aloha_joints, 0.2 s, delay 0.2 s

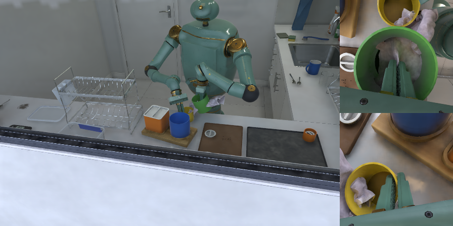R joints 50 18 -77 110 60 -78 40, 381 79 55, 24 53 -82, 91 -41 -1, 7. L joints 60 46 -66 140 122 -134 69, 296 170 141, 0 0 -100, -93 -38 0, 3. Torso joints 377. Base. Camera 1330 998 994, -55 -60 -57, -70 71 -7
[1.040, 0.802, -1.157, 2.449, 2.125, -2.347, 1.203, 0.03, 0.869, 0.320, -1.339, 1.913, 1.049, -1.363, 0.703, 0.06, 0.377, 0.000, 0.000, 0.000]

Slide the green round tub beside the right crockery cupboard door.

[1.120, 0.796, -1.169, 2.453, 2.199, -2.349, 1.235, 0.00, 0.869, 0.319, -1.340, 1.914, 1.048, -1.365, 0.703, 0.00, 0.377, 0.000, 0.000, 0.000]
